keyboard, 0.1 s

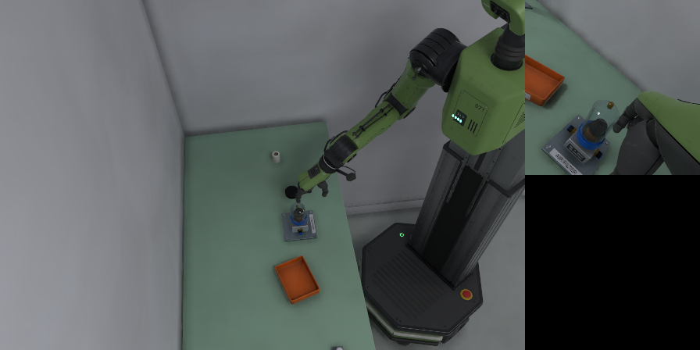R 61 1346 876, 0 100 0, -97 0 -25, 50, tips 15 1 125, 14 89 126, 6 44 74, -10 40 66. Camera 1478, -6 81 59, 100 7 0

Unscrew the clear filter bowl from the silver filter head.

> a6 s7
